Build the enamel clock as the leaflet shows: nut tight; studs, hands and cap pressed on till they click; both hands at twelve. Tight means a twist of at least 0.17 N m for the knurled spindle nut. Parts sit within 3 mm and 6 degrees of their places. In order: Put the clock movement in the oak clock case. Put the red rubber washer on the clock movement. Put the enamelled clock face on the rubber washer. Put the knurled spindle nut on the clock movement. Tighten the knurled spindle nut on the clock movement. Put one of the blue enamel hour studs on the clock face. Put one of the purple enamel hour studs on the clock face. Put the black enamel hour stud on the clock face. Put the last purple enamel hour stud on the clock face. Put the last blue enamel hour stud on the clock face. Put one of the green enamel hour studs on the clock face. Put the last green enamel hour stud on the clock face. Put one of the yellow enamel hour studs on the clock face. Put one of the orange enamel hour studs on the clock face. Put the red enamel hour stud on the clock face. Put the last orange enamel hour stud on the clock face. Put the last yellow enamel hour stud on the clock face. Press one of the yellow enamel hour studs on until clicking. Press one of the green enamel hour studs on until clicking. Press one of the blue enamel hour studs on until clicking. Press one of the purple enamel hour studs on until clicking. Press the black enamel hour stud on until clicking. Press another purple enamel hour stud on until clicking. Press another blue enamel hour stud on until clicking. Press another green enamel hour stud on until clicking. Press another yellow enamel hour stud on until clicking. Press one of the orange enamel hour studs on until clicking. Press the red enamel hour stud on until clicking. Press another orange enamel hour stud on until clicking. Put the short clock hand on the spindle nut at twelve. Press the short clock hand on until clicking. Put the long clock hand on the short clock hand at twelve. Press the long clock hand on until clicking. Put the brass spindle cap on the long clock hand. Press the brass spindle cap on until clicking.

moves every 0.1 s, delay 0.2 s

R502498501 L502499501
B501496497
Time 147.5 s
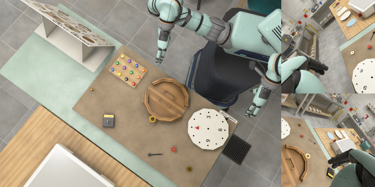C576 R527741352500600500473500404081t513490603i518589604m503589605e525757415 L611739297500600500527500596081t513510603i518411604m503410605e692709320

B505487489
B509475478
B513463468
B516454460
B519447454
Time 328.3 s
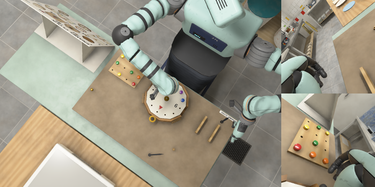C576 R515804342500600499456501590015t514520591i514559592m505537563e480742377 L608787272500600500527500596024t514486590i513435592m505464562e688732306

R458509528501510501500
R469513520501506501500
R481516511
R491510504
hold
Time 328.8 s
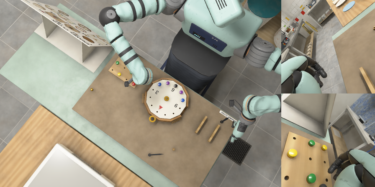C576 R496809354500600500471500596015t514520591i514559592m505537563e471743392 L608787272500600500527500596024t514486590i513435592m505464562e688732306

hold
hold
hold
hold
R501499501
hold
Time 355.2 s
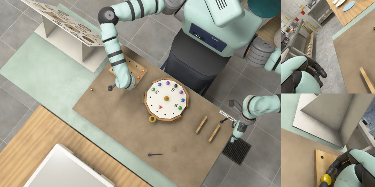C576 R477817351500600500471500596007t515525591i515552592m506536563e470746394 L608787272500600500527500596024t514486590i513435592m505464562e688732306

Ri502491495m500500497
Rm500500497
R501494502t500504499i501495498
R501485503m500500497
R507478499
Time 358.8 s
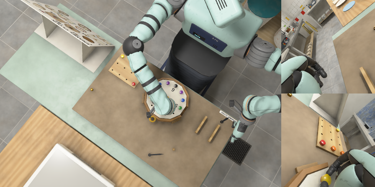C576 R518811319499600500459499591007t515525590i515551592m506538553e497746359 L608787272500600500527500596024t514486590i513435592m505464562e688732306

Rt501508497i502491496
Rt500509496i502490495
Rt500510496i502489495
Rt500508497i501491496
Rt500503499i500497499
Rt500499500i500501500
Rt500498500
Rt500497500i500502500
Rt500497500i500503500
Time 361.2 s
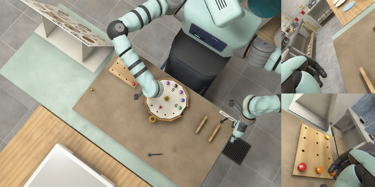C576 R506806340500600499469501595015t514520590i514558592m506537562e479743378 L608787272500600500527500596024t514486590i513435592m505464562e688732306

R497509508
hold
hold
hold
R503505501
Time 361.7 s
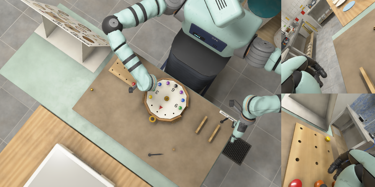C576 R502811347500600500472500596015t514520590i514558592m506537562e474747384 L608787272500600500527500596024t514486590i513435592m505464562e688732306

R505512501
R504513501
R502511501500500500500
R501506502
R500501502
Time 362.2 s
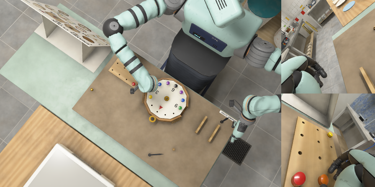C576 R503817347500600500471500596015t514520590i514558592m506537562e475751382 L608787272500600500527500596024t514486590i513435592m505464562e688732306

hold
hold
Rt501505500i501495500
hold
Ri500495500
Rt500502500i500495500
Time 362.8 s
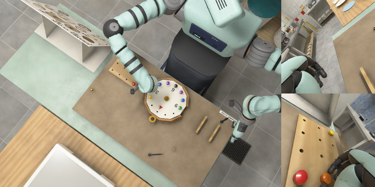C576 R503817347500600500472500596012t514522590i515556592m506537562e475752382 L608787272500600500527500596024t514486590i513435592m505464562e688732306

Ri500495500
Rt499498500i500498499
Rt500503498i501496497m500500499
Rt501508496i502493495m500500497
Rt501510496i501492496
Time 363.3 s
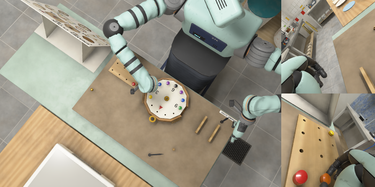C576 R503817347500600500472500596008t514524590i515551591m506537562e475752383 L608787272500600500527500596024t514486590i513435592m505464562e688732306

Rt501510496i501490496m500500497
Rt501510496m500500497
Ri502489495
Rm500500497
R500492501
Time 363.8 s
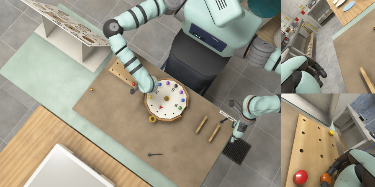C576 R503817347500600500472500596006t515525590i515551592m506537557e475752382 L608787272500600500527500596024t514486590i513435592m505464562e688732306

R500481500
R504473493500497500500t501511495m500500498
R509471480500492500500
R514476467500486500500
R518488457500481500500m500501498
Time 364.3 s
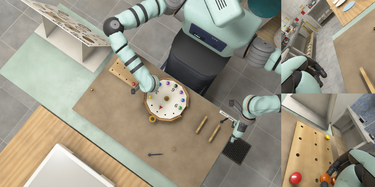C576 R505808343500600500466500594006t515525590i515551592m506537554e478744379 L608787272500600500527500596024t514486590i513435592m505464562e688732306

R520496452500479501500
R522499451499478500500e541497463
R521499453499479500500e540501469
R518500458499481500500
R512504470498485500500
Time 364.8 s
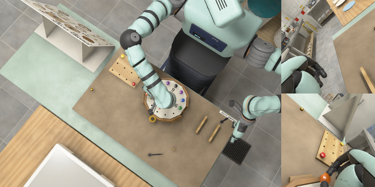C576 R515805320500600501437499577006t515525590i515551592m506538552e494738363 L608787272500600500527500596024t514486590i513435592m505464562e688732306

R505511486498492500500
R501512497
R499506501
hold
hold
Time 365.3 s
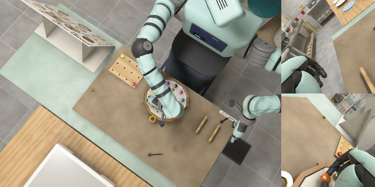C576 R519809309500600501424499565006t515525590i515551592m506538552e506741355 L608787272500600500527500596024t514486590i513435592m505464562e688732306

hold
R501500503
R501502504
hold
R500500501
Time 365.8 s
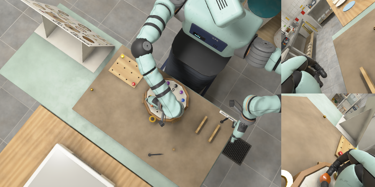C576 R520810309500600500424500565006t515525590i515551592m506538552e506742355 L608787272500600500527500596024t514486590i513435592m505464562e688732306

R501500501
R501500502
R501499503
R500500503
hold
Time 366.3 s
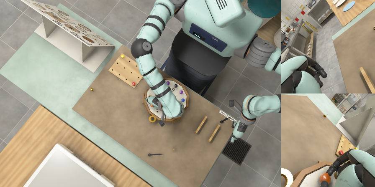C576 R520810309500600500424500565006t515525590i515551592m506538552e506742355 L608787272500600500527500596024t514486590i513435592m505464562e688732306

R499500502
R500499502
R501500501
R501500501
hold
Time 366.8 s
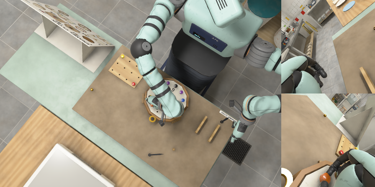C576 R520811309500600500424500565006t515525590i515551592m506538552e505743355 L608787272500600500527500596024t514486590i513435592m505464562e688732306

R500500502
hold
hold
hold
Rt501505498i501494497
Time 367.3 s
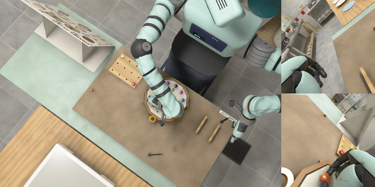C576 R520811309500600500424500565006t515525590i515551592m506538552e506743355 L608787272500600500527500596024t514486590i513435592m505464562e688732306

Rt500500499i500499500
Rt500499500i500501500
Rt500498500i500502500
Rt500497500i500502500
R500499501t499497501i499503500
Rt499496500i499507499m500499504
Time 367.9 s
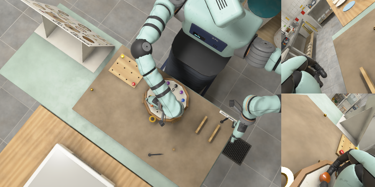C576 R520811309500600500424500565008t515524590i515552592m506538552e506743355 L608787272500600500527500596024t514486590i513435592m505464562e688732306

Rt499498500i499505499m500499505
Rm500500505
Rm499500505
R499493502m499500505
R498483503500501500500m500499504
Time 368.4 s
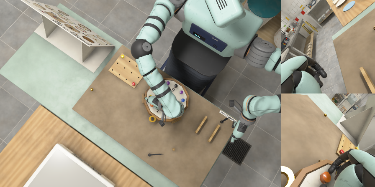C576 R520811309500600500424500565015t514520590i514559591m506537557e506743355 L608787272500600500527500596024t514486590i513435592m505464562e688732306

R491480512500507500500
R479485528500517500500
R470492540500524500500
R466497543500527500500e459506530
R466502543501526500500e460512533
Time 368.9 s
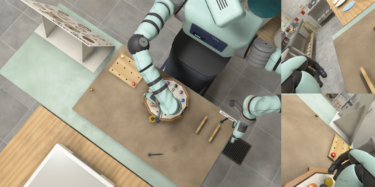C576 R514805317500600500436500577015t514520590i514559591m505536562e495738363 L608787272500600500527500596024t514486590i513435592m505464562e688732306

R468507541501523500500e465514533
R475511533501517500500e474512528
R484514522501508500500
R492512512
hold
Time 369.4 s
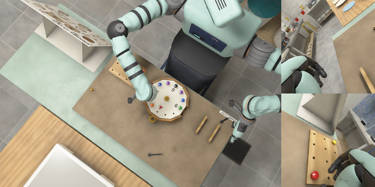C576 R498808337500600500471500596015t514520590i514559591m506536562e478744378 L608787272500600500527500596024t514486590i513435592m505464562e688733306

hold
R500499501
hold
hold
R500506501
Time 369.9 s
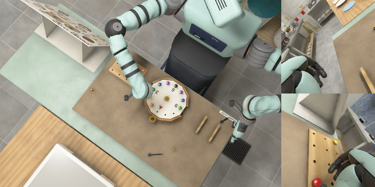C576 R497811338500600500471499596015t514520590i514559591m506536562e478745379 L608787272500600500527500596024t514486590i513435592m505464562e688732306

R500513500499501500500
R499515499
R499512500
R500506501
hold
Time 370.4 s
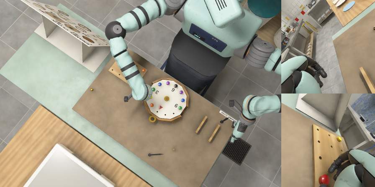C576 R496817338500600500472500596015t514520590i514559591m506536562e478749378 L608787272500600500527500596024t514486590i513435592m505464562e688732306

hold
Rt500503500i500498500
Rt500505500i500496500
Ri500496500
Ri500496500
Ri500496500
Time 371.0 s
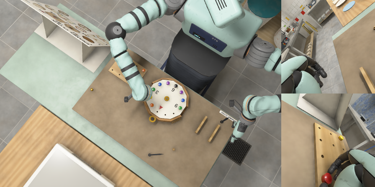C576 R496818338500600500472500596010t514524590i514556591m506536562e478750378 L608787272500600500527500596024t514486590i513435592m505464562e688732306

Rt500501500i500496500
Ri500500501
Rt500501499i500498499
Rt501505498i501494497m500500498
Rt501508496i502491495m500500497
hold
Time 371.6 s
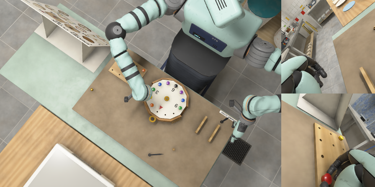C576 R496818338500600500472500596007t514525590i515553592m506536562e478750378 L608787272500600500527500596024t514486590i513435592m505464562e688732306

R500497501t501510496i502491496m500500497
R500488500t501506498i501494497
R502478498500499500500t500504499i500495499m500500497
R508471491500492500500i500495498
R516470482500483500500m500500497
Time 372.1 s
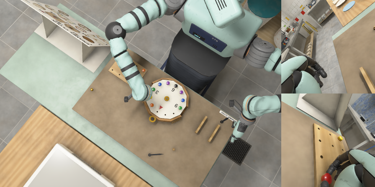C576 R496814337500600500472500596006t515526590i515552591m506536558e478747378 L608787272500600500527500596024t514486590i513435592m505464562e688732306

R523480473500475500500
R527491467500471500500
R529497464500469500500m500501498e533496470
R529500463500468500500t501506498i501494497
R529500464499468500500t501507497i501493496
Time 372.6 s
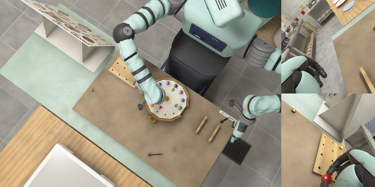C576 R508805323500600500436500577006t514526590i515552592m506536554e493737365 L608787272500600500527500596024t514486590i513435592m505464562e688732306

R528499466499468500500t501508497i502492496
R526500467499469500500t501509496i502491495
R524503470499473499500t501510496i502490495
R516509482499484499500
R506512494498494500500t501511495i501489494
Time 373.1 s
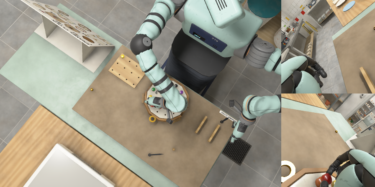C576 R521805306499600501406499533006t515526590i515552592m506537553e507736356 L608787272500600500527500596024t514486590i513435592m505464562e688732306

R501508500t501509496i501491495
R500502501499499499500t500506497i501494497
Rt500505498i501495498
R500498502
Rt501505498
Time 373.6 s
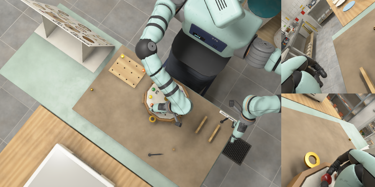C576 R526810300500600500402500518006t515526590i515552592m506537553e510739353 L608787272500600500527500596024t514486590i513435592m505464562e688732306

R499499502
R499501502
R499501501
R499500501
R500500502
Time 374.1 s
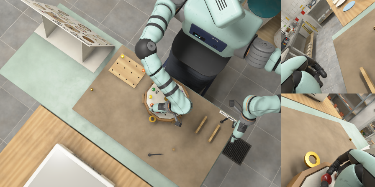C576 R526810300500600500402500518006t515526590i515552592m506537553e510740353 L608787272500600500527500596024t514486590i513435592m505464562e688732306

R502500502
hold
R500499502
hold
R499499502
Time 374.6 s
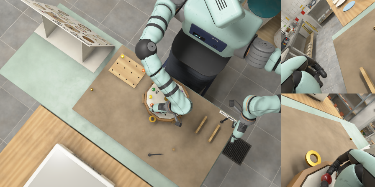C576 R526811300500600500402500518006t515526590i515552592m506537553e510740353 L608787272500600500527500596024t514486590i513435592m505464562e688732306

hold
R501499502
R501500502
hold
R500500502t500506498i501493497
